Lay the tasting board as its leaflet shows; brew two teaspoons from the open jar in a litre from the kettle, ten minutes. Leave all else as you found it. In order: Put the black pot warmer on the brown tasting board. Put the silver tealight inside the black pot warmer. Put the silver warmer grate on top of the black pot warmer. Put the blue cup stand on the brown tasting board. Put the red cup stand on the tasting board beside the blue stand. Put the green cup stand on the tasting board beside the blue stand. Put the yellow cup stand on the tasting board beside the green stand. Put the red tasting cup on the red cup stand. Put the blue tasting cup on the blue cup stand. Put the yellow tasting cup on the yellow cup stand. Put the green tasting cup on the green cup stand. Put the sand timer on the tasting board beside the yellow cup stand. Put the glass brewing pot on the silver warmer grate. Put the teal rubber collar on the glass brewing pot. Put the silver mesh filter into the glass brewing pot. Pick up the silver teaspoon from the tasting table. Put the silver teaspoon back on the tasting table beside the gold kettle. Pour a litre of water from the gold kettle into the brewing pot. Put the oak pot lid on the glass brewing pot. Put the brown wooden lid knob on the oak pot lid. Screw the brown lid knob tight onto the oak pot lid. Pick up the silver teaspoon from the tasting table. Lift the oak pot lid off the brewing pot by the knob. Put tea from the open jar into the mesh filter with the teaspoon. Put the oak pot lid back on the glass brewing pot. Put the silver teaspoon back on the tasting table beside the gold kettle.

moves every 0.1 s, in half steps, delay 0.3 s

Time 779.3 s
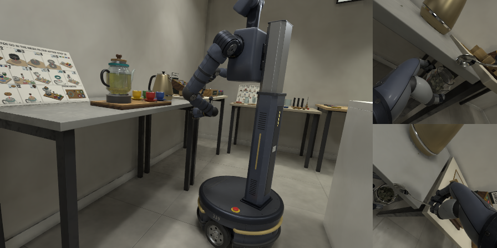C511 R532519680504596529404495527000t514542624i524553625m505554625r490543556l478542551e631474686 L525554657500525597600500500056t515489625i524418625m507417626r490457556l478459551e507513554

Re488444510
Re486442509
Re483440506
Re482440505
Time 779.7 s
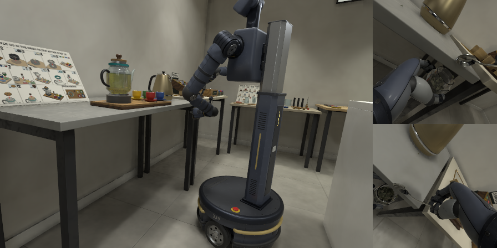C511 R532519680503596528404495527000t514542624i524553625m505554625r490543556l478542551e628458690 L525554657500525597600500500056t515489625i524418625m507417626r490457556l478459551e507514554

Re478444499
R500494500499498498500 L498498494
R498488501498498497500 L497498488
R494480502496500493500e493476500 L493500481498500501500
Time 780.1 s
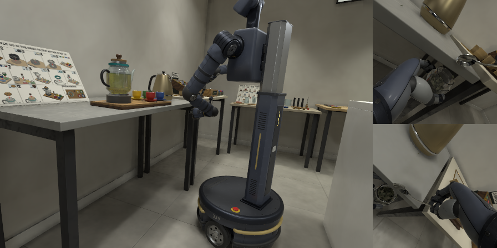C511 R532519680503596528404495527000t514542624i524553625m505554625r490543556l478542551e625449691 L525554657500525597600500500056t515489625i524418625m507417626r490457556l478459551e507514554

R488472500495502492500e482472497 L488500474
R483476496498514494500e467480497 L484498467e477494479
R479484492505526497500 L484498467
R475488490509534499500 L485498469
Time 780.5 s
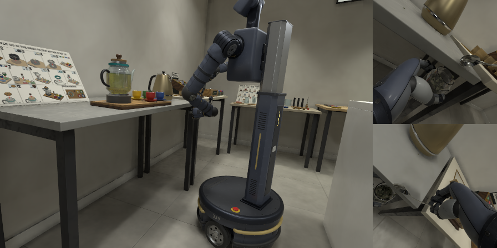C511 R532516680507596526404499527000t514542624i524553625m505554625r490543556l478542551e622441690 L524554654500526597600501500056t515489625i524418625m507417626r490457556l478459551e504514551

R471492488512536500500 L486500466
R471492488512534500500 L486498466
R471492488512534500500 L487500468
R472494489511536498500e423498475 L487500468e483492477
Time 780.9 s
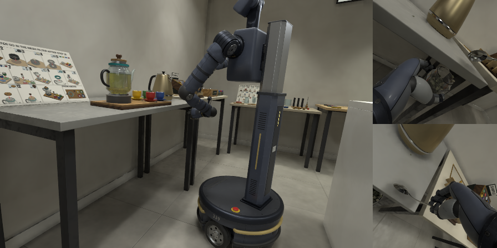C511 R528513679513595527410500543000t514542624i524553625m505554625r490543556l478542551e613440690 L521554648500526597600501500056t515489625i524418625m507417626r490457556l478459551e501512547

R472494489511536498500i497492497 L486498466e481490477
R472492489512534500500 L484498467e482492476
R474494488512534500500 L486500466
R473496491509534499500 L487498468
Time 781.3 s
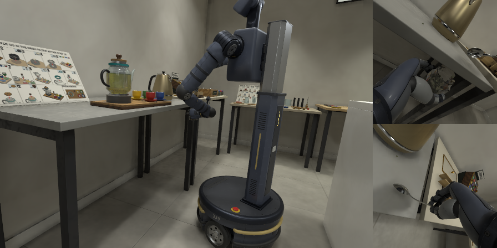C511 R522511677522593530424496565000t514542624i524553625m505554625r490543556l478542551e596440685 L518554640500526597600501500056t515489625i524418625m507417626r490457556l478459551e497511541

R469496491508532497500 L487498468
R460498490507528496500 L487498468
R451500486504524495500 L484500467
R447502486501522494500 L485500469
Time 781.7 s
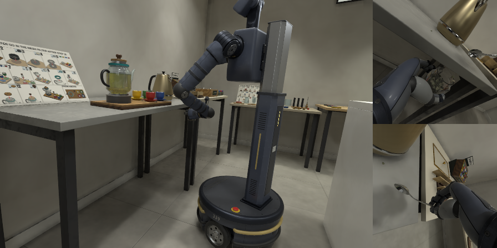C511 R515510674531590530447491584000t513542624i522553625m505554625r490543556l478542551e578443676 L515554632500526597600501500056t515489625i524418625m507417626r490457556l478459551e493509533

R450504489501520494500 L487498468e486486478
R466510491501514497500 L487498468e486484478
R481512493502508499500 L487498468e487488475
R492514498 L487500468e488490474
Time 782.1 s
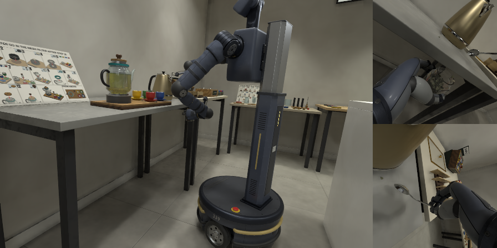C511 R505510671540588525463490592000t513542624i522553625m505554625r490543556l478542551e565447665 L511554625500526597600501500056t515489625i524418625m507417626r490457556l478459551e491507527

R496514498501500502500 L487498468
R500510493 L487498468
R503508486499498503500 L488500470
R503504482500496504500 L491500478
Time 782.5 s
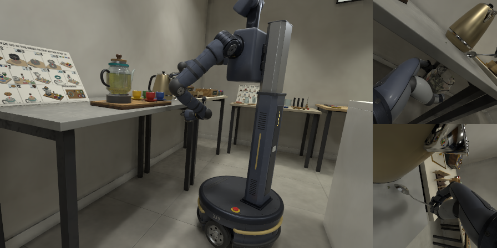C511 R501512670543587523468490594000t513542624i522553625m505554625r490543556l478542551e562449661 L509554619500526597600501500056t515489625i524418625m507417626r490457556l478459551e489505523

R503502482500496504500 L494498487
R503502482499498503500t502514495i499491496e499492498 L497498495499500498500
R503502479499498503500
R504502476498496504500
